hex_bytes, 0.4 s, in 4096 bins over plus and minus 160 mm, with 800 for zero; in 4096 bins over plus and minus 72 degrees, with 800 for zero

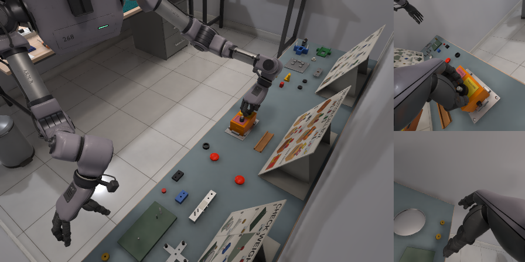R -311 681 298, 6 99 -9, -76 -2 -65, 96, tips 15 -12 123, 26 105 124, 5 106 125, -16 106 122, -40 102 103. L 223 833 908, 2 100 1, 75 -2 66, 31, tips 17 -25 124, 23 -71 126, 5 -71 125, -12 -43 56, -28 -40 51. Base. Camera 1720, -2 73 68, 100 2 0

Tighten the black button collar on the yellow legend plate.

8008008008008008000008008008008008008008008008008008008008008008008047F97F47FD807314A4C7E580F7FF80380F7FE80080080080082E8637FE80E833800800800
